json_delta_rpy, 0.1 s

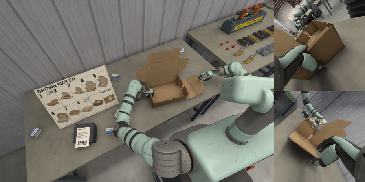R 472 -316 79, 21 39 -90, 30 85 43, 31, tips 13 17 104, 18 61 105, 3 61 105. L 504 95 20, -1 -8 -100, 7 99 -8, 3, tips 13 -32 103, 15 -47 103, 3 -48 103. Base. Camera 26 354 896, 53 -18 -83, -35 -94 -2

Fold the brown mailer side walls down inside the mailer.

{"right": {"position": {"x": 0.9, "y": -2.0, "z": -7.0}, "rotation": {"roll": 1.4, "pitch": 0.4, "yaw": -0.7}}, "left": {"grip": 0.00}}
